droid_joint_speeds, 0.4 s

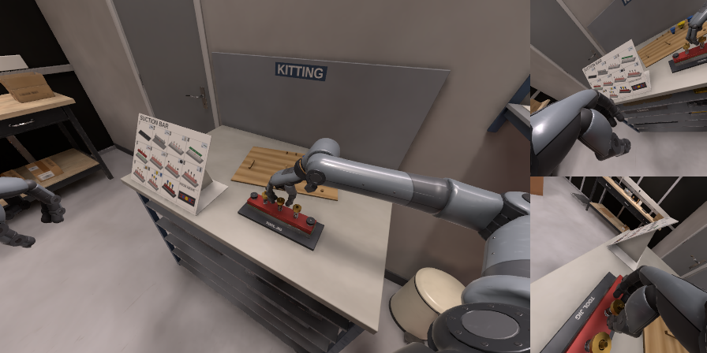R joints 37 78 -39 122 80 -53 3, 543 -204 956, -1 -1 -100, 68 73 -1, 32, tips 16 22 123, 26 71 125, 6 71 124, -13 40 66. L joints 75 126 -60 142 105 -51 25, 450 300 1129, 0 0 -100, -96 29 0, 32, tips 17 -22 124, 26 -71 124, 6 -71 124, -13 -40 67. Torso joints 644. Base. Head -17 38. Camera 132 -25 1411, 75 -23 -62, -29 -96 0

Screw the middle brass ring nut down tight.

[0.39, -0.52, 0.06, -0.88, 1.11, -1.08, -2.37, 0.66, 0.000, 0.000, 0.000, 0.000, 0.000, 0.000, 0.000, 0.000, 0.000, 0.000, 0.000, 0.000, 0.00, 0.00, 0.00, 0.00, 0.00, 0.00, 0.00, 0.67, 0.000, 0.000, 0.000, 0.000, 0.000, 0.000, 0.000, 0.000, 0.000, 0.000, 0.000, 0.000, 0.000, 0.000, 0.000, 0.000, 0.00, 0.00]
